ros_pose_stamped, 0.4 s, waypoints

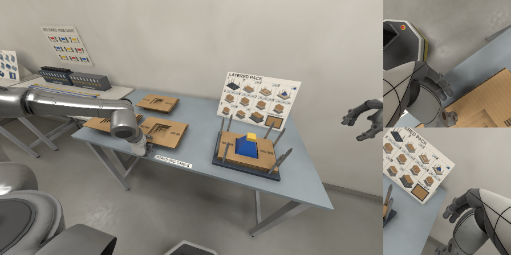R 582 -433 263, 8 1 -100, 99 -8 8, 56, tips 13 15 134, 26 87 135, 7 87 135, -11 43 71. L 500 331 72, 82 -4 -58, 58 -3 82, 29, tips 15 -27 134, 25 -72 135, 7 -73 135, -11 -44 71. Base. Head 14 41. Camera 136 21 553, 73 19 -66, 25 -97 0
right_pose: {position: {x: 0.5818, y: -0.4332, z: 0.2632}, orientation: {x: 0.735, y: 0.677, z: 0.033, w: 0.023}}
right_gripper: {position: 0.0561}
right_thumb: {thumb_x: 0.0127, thumb_y: 0.0146, thumb_z: 0.1338}
right_index: {index_x: 0.0257, index_y: 0.0868, index_z: 0.1354}
right_middle: {middle_x: 0.0070, middle_y: 0.0869, middle_z: 0.1352}
right_ring: {ring_x: -0.0107, ring_y: 0.0434, ring_z: 0.0708}
left_pose: {position: {x: 0.5002, y: 0.3311, z: 0.0715}, orientation: {x: 0.642, y: 0.613, z: 0.318, w: 0.332}}
left_gripper: {position: 0.0293}
left_thumb: {thumb_x: 0.0148, thumb_y: -0.0273, thumb_z: 0.1338}
left_index: {index_x: 0.0253, index_y: -0.0723, index_z: 0.1355}
left_middle: {middle_x: 0.0070, middle_y: -0.0734, middle_z: 0.1350}
left_ring: {ring_x: -0.0107, ring_y: -0.0438, ring_z: 0.0714}
base: {forward: 0.0000, left: 0.0000, turn_left: 0.000}
head: {pan: 0.250, tilt: 0.721}

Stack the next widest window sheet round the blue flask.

right_pose: {position: {x: 0.5807, y: -0.4333, z: 0.2638}, orientation: {x: 0.735, y: 0.677, z: 0.033, w: 0.024}}
right_gripper: {position: 0.0563}
right_thumb: {thumb_x: 0.0130, thumb_y: 0.0148, thumb_z: 0.1338}
right_index: {index_x: 0.0257, index_y: 0.0868, index_z: 0.1356}
right_middle: {middle_x: 0.0069, middle_y: 0.0863, middle_z: 0.1353}
right_ring: {ring_x: -0.0107, ring_y: 0.0434, ring_z: 0.0705}
left_pose: {position: {x: 0.5083, y: 0.3299, z: 0.0624}, orientation: {x: 0.642, y: 0.614, z: 0.317, w: 0.331}}
left_gripper: {position: 0.0170}
left_thumb: {thumb_x: 0.0160, thumb_y: -0.0320, thumb_z: 0.1339}
left_index: {index_x: 0.0253, index_y: -0.0639, index_z: 0.1355}
left_middle: {middle_x: 0.0070, middle_y: -0.0651, middle_z: 0.1351}
left_ring: {ring_x: -0.0107, ring_y: -0.0438, ring_z: 0.0707}
base: {forward: 0.0000, left: -0.0002, turn_left: 0.000}
head: {pan: 0.248, tilt: 0.722}
